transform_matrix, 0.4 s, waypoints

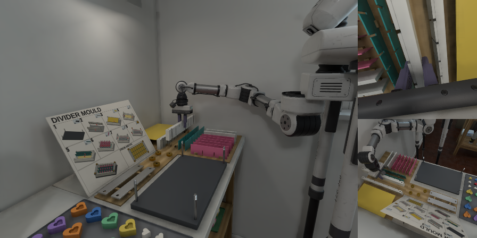R 796 -182 88, 0 1 -100, 100 0 0, 20. Base. Camera 343 820 397, 42 -88 -24, -91 -42 -3
matrix: 0.001 1.000 0.000 0.796 1.000 -0.001 0.006 -0.182 0.006 0.000 -1.000 0.088; gripper: 0.020
base: 0.000 0.000 0.000

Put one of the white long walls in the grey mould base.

matrix: 0.000 1.000 0.000 0.796 1.000 0.000 0.006 -0.182 0.006 0.000 -1.000 0.125; gripper: 0.000
